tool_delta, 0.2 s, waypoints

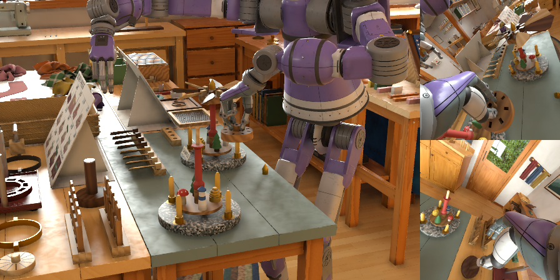R -281 373 1570, 0 100 0, 5 0 -100, 49, tips 15 15 124, 24 79 125, 7 79 125, -10 40 66. L 67 487 1558, 0 100 0, 85 0 -53, 13, tips 15 -31 124, 24 -57 126, 6 -60 125, -10 -42 57. Base. Camera 701, -1 32 95, 100 2 0

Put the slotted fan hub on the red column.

R500500500500500500499t500500500i500500500r500500500 L458491449500500494487t501483494i498508497m499509496r500499499
